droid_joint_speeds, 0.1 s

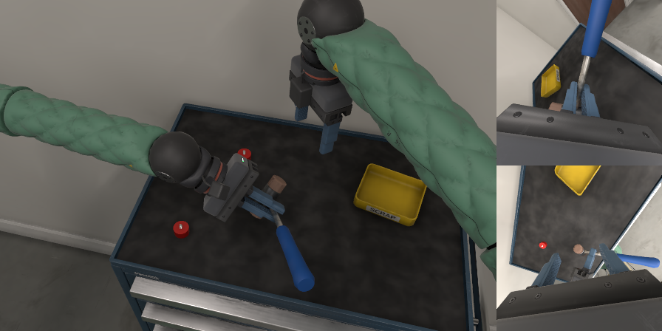R joints 102 55 -83 108 -79 104 -81, 721 -291 256, 0 0 -100, -69 -72 0, 74. L joints 81 23 -87 115 -112 35 -42, 638 -258 108, 12 -85 -51, -57 36 -74, 10. Torso joints 684. Camera 177 -386 817, 59 23 -77, 36 -93 0

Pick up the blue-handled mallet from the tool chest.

[0.00, -0.02, -0.01, 0.08, 0.02, -0.02, 0.59, 0.33, -0.19, 0.08, 0.07, 0.05, -0.30, -0.39, -0.30, 1.00, 0.000]
